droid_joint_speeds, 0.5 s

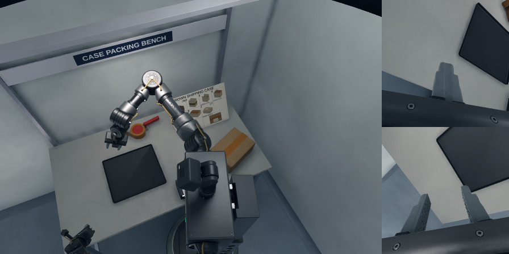R joints 120 55 -121 120 -67 -8 62, 525 -369 374, 37 0 -93, -93 0 -37, 50. L joints 87 16 -121 69 -17 22 -72, 647 20 219, 11 -67 -73, -79 -51 35, 0. Torso joints 855. Base. Camera 139 353 1649, -3 -55 -83, -100 3 2

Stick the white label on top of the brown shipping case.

[0.01, 0.01, 0.00, 0.01, 0.00, 0.00, 0.00, 0.55, 0.00, 0.00, 0.00, 0.01, 0.00, -0.01, 0.00, 1.00, 0.000, -0.089, -0.003, 0.130]
